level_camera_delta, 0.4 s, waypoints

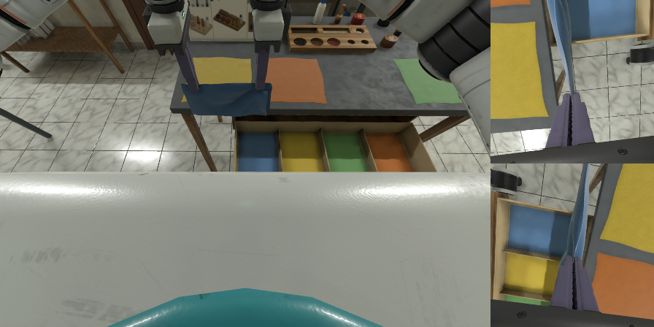R 40 314 379, 1 100 -1, -3 1 100, 2. L -139 314 373, -1 100 1, 3 1 -100, 2. Base. Head 0 66. Camera 1259, 0 91 41, 100 0 0

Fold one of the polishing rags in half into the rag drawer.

R503501498501479501499 L509499466500479500498 B500500500
